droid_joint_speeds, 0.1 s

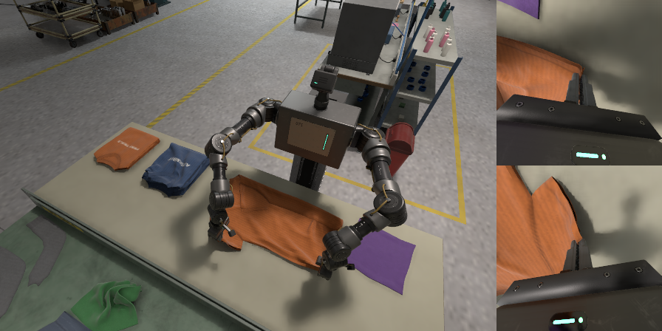R joints 93 14 -122 61 -63 16 -129, 649 -219 877, 3 0 -100, 100 -2 3, 3. L joints 92 24 -120 72 -68 23 51, 561 261 865, -21 -7 -97, 98 3 -22, 4. Torso joints 759. Base. Camera 1147 170 2016, -62 -31 -72, -46 89 2

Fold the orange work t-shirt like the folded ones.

[0.25, 0.34, 0.21, 0.91, -0.08, -0.45, 0.45, 1.00, 0.04, 0.21, 0.11, 0.45, 0.10, -0.38, 0.24, 0.95, 0.000, 0.000, 0.000, 0.00]
